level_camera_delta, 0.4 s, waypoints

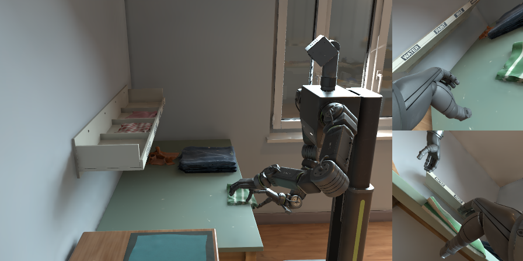R 279 879 1560, -94 34 0, -34 -94 0, 81, tips 13 -9 104, 18 87 105, 4 88 105, -11 88 102, -23 87 86. L 176 747 1355, -30 94 15, 85 34 -40, 56, tips 13 -5 104, 18 -74 105, 3 -74 105, -11 -74 102, -24 -76 91. Base. Camera 867, -1 31 95, 100 2 0

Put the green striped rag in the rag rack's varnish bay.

R471490499500500500500t500500500i500500500m500500500r500500500l500500501 L500499501499499499499t500500500i500500500m500501501r500500500 B499500500
